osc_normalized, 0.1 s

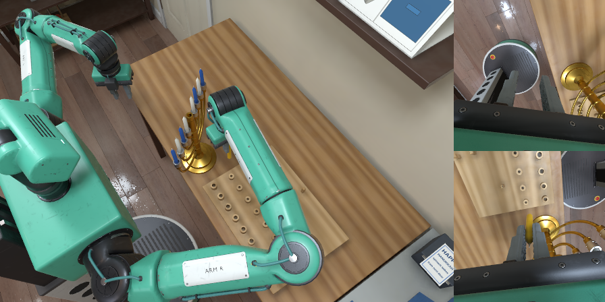R 484 -95 306, 0 0 -100, -100 7 0, 11. L 326 290 282, 0 0 -100, 83 -56 0, 34. Base. Camera 226 -487 1146, 26 40 -88, 81 -58 -3

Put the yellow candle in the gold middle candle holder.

[-0.025, 0.125, 0.074, 0.000, 0.000, 0.000, 1.00, 0.000, 0.002, -0.001, 0.000, 0.000, 0.000, 0.39, 0.000, 0.000, 0.000]
